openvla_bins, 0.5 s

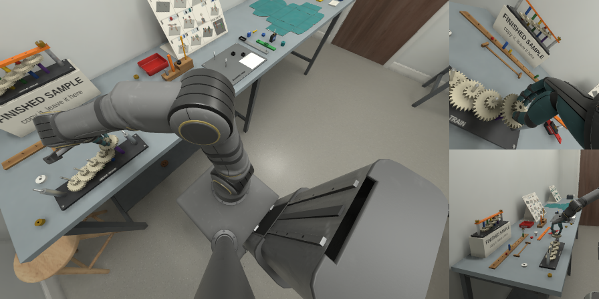R -405 -32 507, -1 42 91, -59 -73 34, 18, tips 12 23 104, 20 53 105, 5 54 105. Base. Camera 551, 0 -44 -90

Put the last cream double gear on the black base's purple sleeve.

128 132 136 128 128 128 10 128 128 128 128 128 128 128 128 128 128 128 128
